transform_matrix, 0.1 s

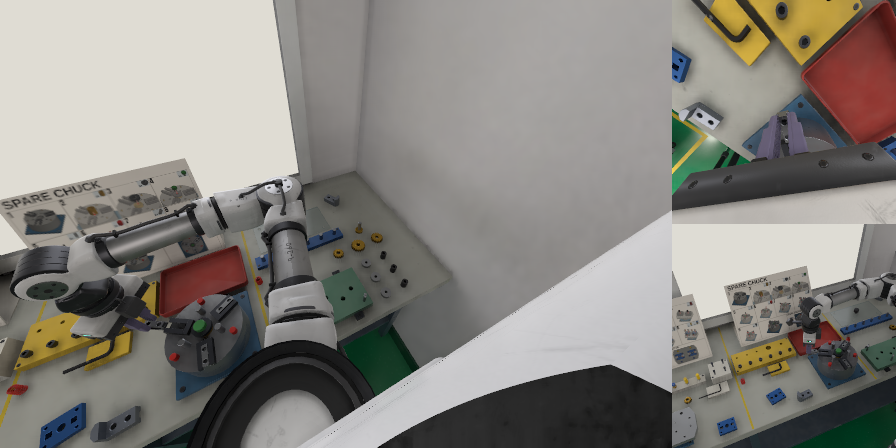R 578 279 952, -1 0 -100, 87 -49 0, 11. Base. Head -26 49. Camera 241 -34 1479, 60 -29 -75, -44 -90 0
matrix: 0.495 0.869 -0.005 0.578 0.869 -0.495 -0.002 0.279 -0.005 -0.003 -1.000 0.952; gripper: 0.011
base: 0.000 0.000 0.000
head: -0.450 0.849

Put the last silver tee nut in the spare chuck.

matrix: 0.495 0.869 -0.006 0.577 0.869 -0.495 -0.003 0.275 -0.005 -0.004 -1.000 0.951; gripper: 0.000
